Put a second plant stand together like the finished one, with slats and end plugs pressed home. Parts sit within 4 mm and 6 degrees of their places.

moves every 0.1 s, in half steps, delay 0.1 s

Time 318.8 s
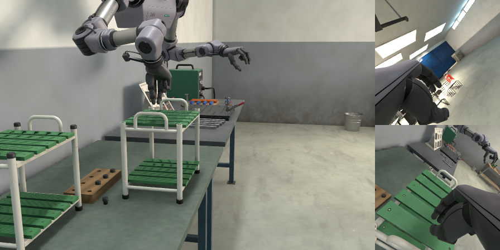C513 R472551584499600495521506598023t514528624i522566626m505566626r489540564l473538559e409500613 L571533746549577459448563557043t515482624i523424626m505425626r489460566l473462560e471518829

R500492500i500502499
hold
hold
Rt501501500 B500501499
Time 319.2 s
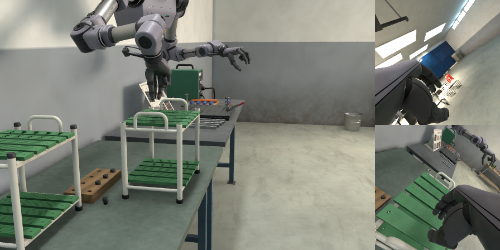C513 R472549584499600495521505598030t514524624i522569625m505569626r489540566l473538560e408499612 L571533746549577460448563557043t515482624i523424626m505425626r489460566l473462560e471518829

Rt501501501i500499500m500499500 B503500492
B508498480
B514496467
B520495454
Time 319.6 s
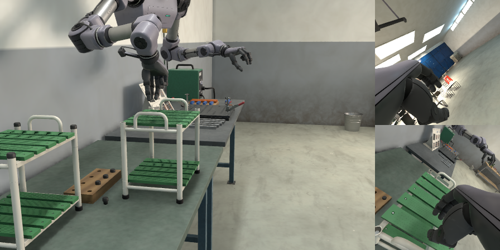C513 R466549582499600495526505596029t515525625i522569625m505568626r489540566l473538560e405499613 L573533738547577457451563560043t515482624i523424626m505425626r489460566l473462560e478518826

B524494443
B527492433
B529491428
B532491424
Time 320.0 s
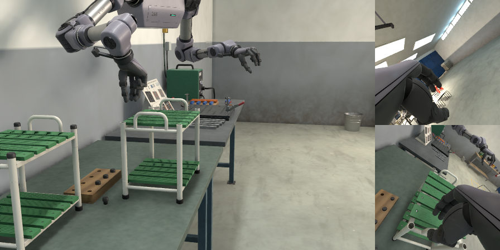C513 R445549573498600495543505590028t515525625i522569625m505568626r489540566l473538560e390499615 L580533707538577449463563568043t515482624i523424626m505425626r489460566l473462560e502518810

B533491422
B532490422
B529491427
B528492431
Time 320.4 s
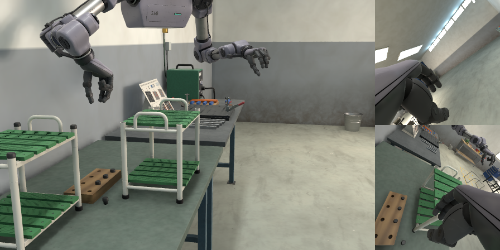C513 R418549567497600496563505578028t515525625i522569625m505568626r489540566l473538560e374499621 L579533668525577442479563575043t515482624i523424626m505425626r489460566l473462560e528518786

B524493441
B520494451
B515496464
B510498476
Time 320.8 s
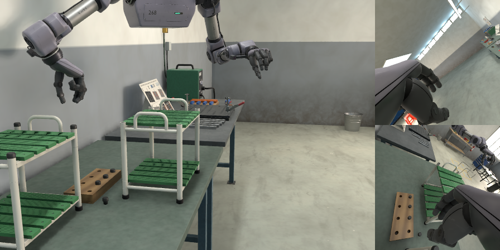C513 R400549567497600496574505568028t515525625i522569625m505568626r489540566l473538560e365499627 L574533642516577439490563577043t515482624i523424626m505425626r489460566l473462560e541518767

B504499489
hold
hold
hold
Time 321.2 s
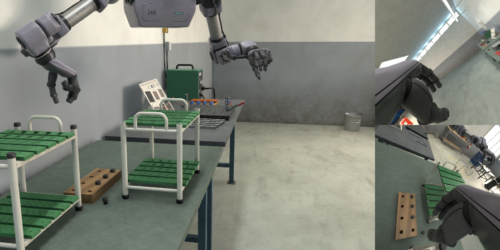C513 R398549568496600497575505566028t515525625i522569625m505568626r489540566l473538560e363499628 L573533639515577439492563577043t515482624i523424626m505425626r489460566l473462560e542518765

hold
hold
R512520502500514500500
R525542502501530498500
R530554504501538498500
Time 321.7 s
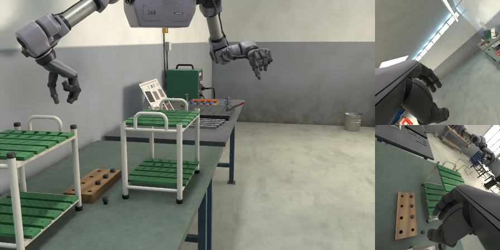C513 R399552568496600497579505561028t515525625i522569625m505568626r489540566l473538560e364501630 L573533639515577439492563577043t515482624i523424626m505425626r489460566l473462560e542518765

R528556505498540499500
R527554507498538499500
R527554509499538497500
R527556509499540497500
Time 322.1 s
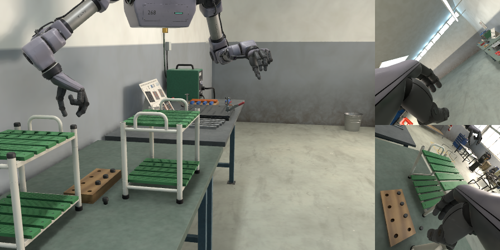C513 R405563569496600498593504536028t515525625i522569625m505568626r489540566l473538560e364506636 L573533639515577439492563577043t515482624i523424626m505425626r489460566l473462560e542518765

R522556509499540497500
R522556511499540497500
R520556515498540499500
R520556517498540499500
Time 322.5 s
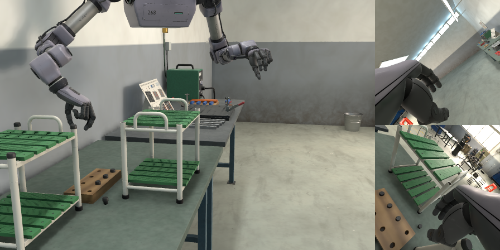C513 R410575571497600499600503507028t515525625i522569625m505568626r489540566l473538560e365511644 L573533639515577439492563577043t515482624i523424626m505425626r489460566l473462560e542518765

R518556516499538497500
R515556518499540497500
R513556519498540499500
R512556521498540499500
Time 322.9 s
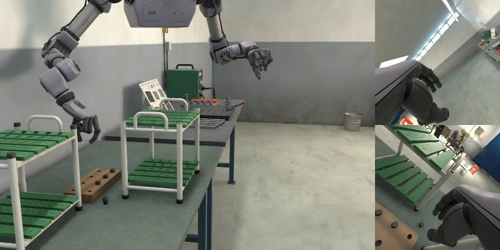C513 R414587575498600500598502479028t515525625i522569625m505568626r489540566l473538560e369517653 L573533639515577439492563577043t515482624i523424626m505425626r489460566l473462560e542518765

R511556523500538500500
R509556524500538500500
R508558526498540499500
R506558527498540499500
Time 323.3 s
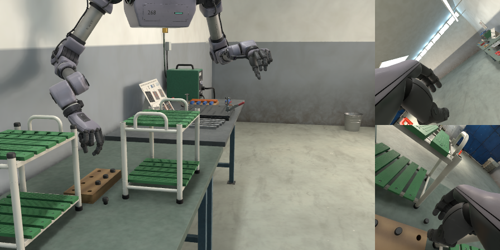C513 R416599580498600500588501452028t515525625i522569625m505568626r489540566l473538560e375523664 L573533639515577439492563577043t515482624i523424626m505425626r489460566l473462560e542518765

R505556529499540497500
R503556530499540497500
R501556530500538500500
R499554529500536500500
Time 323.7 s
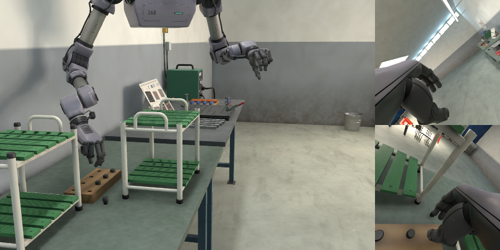C513 R417611586500600500570500428028t515525625i522569625m505568626r489540566l473538560e384528674 L573533639515577439492563577043t515482624i523424626m505425626r489460566l473462560e542518765

R499548527498532499500
R500528519499520502500
R502510507499508502500
hold
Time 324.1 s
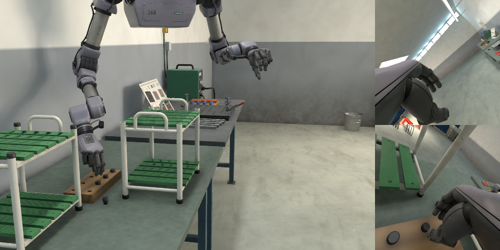C513 R417619590500600500555500416028t515525625i522569625m505568626r489540566l473538560e389530678 L573533639515577439492563577043t515482624i523424626m505425626r489460566l473462560e542518765

hold
R499518502
R499534502
R502538501
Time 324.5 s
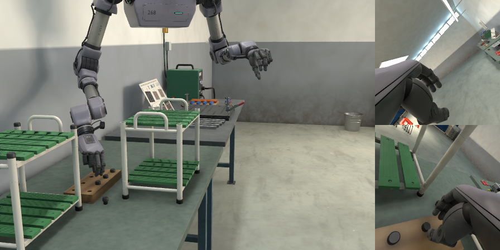C513 R417622590500600500555500416028t515525625i522569625m505568626r489540566l473538560e391531677 L573533639515577439492563577043t515482624i523424626m505425626r489460566l473462560e542518765

R500532500
R500528500
R500522500
R500512500
